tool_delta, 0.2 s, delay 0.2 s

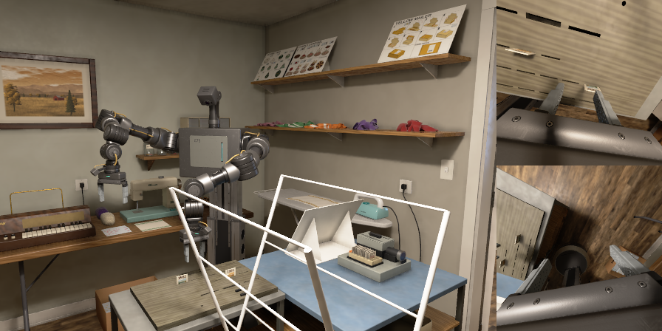R -588 357 1505, 0 100 0, -95 0 30, 110. L -220 571 1387, 0 100 0, -83 0 -55, 56. Base. Camera 1502, 0 14 99, 100 0 0

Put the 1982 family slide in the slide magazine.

R500500500 L478546537499500500500 B500500500
